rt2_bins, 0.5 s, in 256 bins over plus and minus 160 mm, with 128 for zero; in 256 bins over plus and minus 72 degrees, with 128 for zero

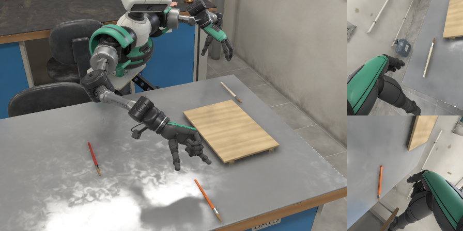R 660 -692 102, 69 -58 -43, 52 81 -27, 72, tips 15 -12 123, 15 106 124, 6 44 74, -10 41 66, -21 39 60. L 501 -15 119, 0 0 -100, -100 0 0, 96, tips 15 12 123, 21 -106 124, 4 -106 125, -13 -107 122, -28 -104 102. Camera 947 -1498 861, -33 76 -57, 92 40 0

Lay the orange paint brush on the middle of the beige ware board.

0 135 131 115 155 132 109 65 128 128 128 128 128 128 128 128 128 128 128 128 128 128 128 128 128 128 128 128 128 0 128 128 128 128 128 128 128 128 128 128 128 128 128 128 128
